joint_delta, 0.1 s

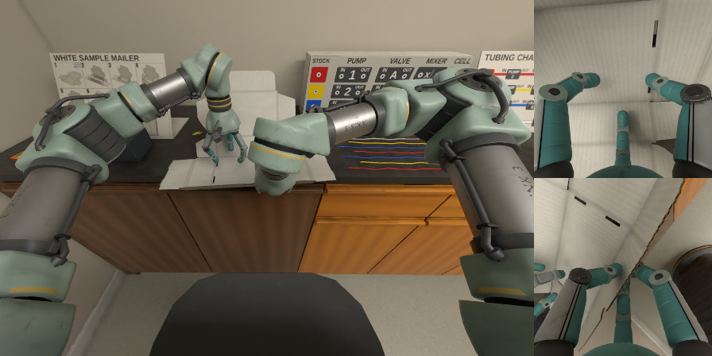R joints 107 16 -92 127 -142 115 72, 446 -16 39, 52 0 -85, -85 -1 -52, 0, tips 0 -9 145, 5 3 145, -4 4 146. L joints 98 22 -81 76 -133 130 129, 571 121 45, 0 0 -100, -51 86 0, 68, tips 0 42 147, 37 -21 146, -36 -21 147. Torso joints 294. Base. Head 0 43. Camera 109 0 379, 73 0 -69, 0 -100 0

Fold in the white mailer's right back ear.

R501541498528501497494539t500528480i468481468m532480466 L498463502481499497514499t500500500i499501500m500500500 B500500500
